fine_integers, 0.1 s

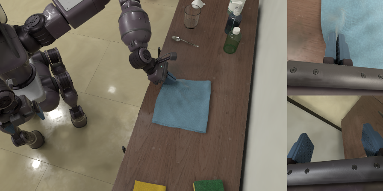R 588 75 955, 0 0 -100, 0 100 0, 94. L 620 635 839, 44 56 -70, 78 -63 -1, 3. Camera 1108 295 1691, -48 20 -85, 47 88 -5
58758,7489,95535,32,31405,39,9400,62035,63460,83932,-23623,-11171,-9897,333

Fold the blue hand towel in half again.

58733,7482,95541,29,31406,42,9400,62444,63035,85132,-23632,-11172,-9910,351
